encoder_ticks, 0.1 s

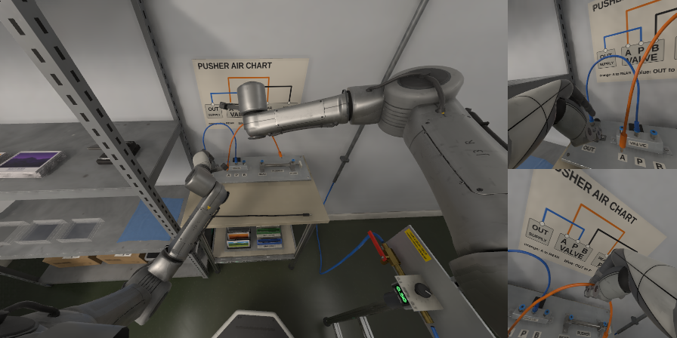R joints 96 32 -92 96 43 -74 108, 756 48 319, 27 6 -96, 95 -15 26, 0, tips 18 45 135, 19 56 136, 7 48 68, -11 47 60. L joints 16 13 -22 107 -28 -64 78, 698 215 159, 63 -18 -76, -68 -60 -42, 13, tips 15 -30 134, 17 -71 135, 7 -47 80, -11 -43 71. Torso joints 818. Base. Head 3 44. Camera 139 6 670, 71 4 -70, 5 -100 0
3143,2408,999,3138,2542,1206,3282,0,18,45,135,19,56,136,7,48,68,-11,47,60,2233,2196,1800,3264,1725,1324,2936,13,15,-30,134,17,-71,135,7,-47,80,-11,-43,71,818,0,0,2048,2083,2549

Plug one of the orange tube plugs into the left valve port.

3144,2393,998,3113,2550,1195,3288,0,19,60,130,21,41,130,7,48,67,-11,47,60,2241,2197,1795,3227,1720,1334,3014,15,15,-28,135,17,-73,136,7,-47,81,-11,-43,72,818,0,0,2048,2083,2549
